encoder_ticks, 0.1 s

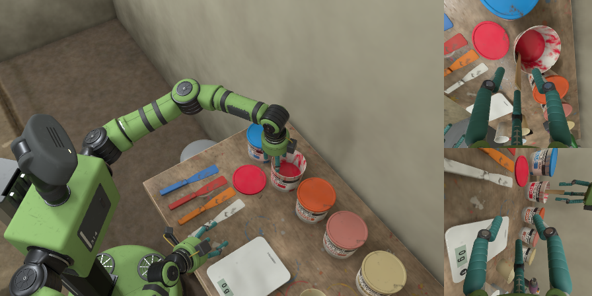R joints 99 41 -102 127 -127 31 -73, 453 56 156, 39 76 -53, -24 63 74, 61. L joints 112 41 -104 62 98 -95 -23, 589 340 188, 9 9 -99, 68 72 12, 55. Torso joints 706. Camera 596 -404 1295, -14 56 -82, 98 22 -2
3176,2514,892,3496,604,2401,1217,61,3319,2513,870,2758,3157,965,1782,55,706

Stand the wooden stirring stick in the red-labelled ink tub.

3175,2514,892,3496,604,2402,1217,61,3376,2508,896,2796,3176,894,1827,67,706
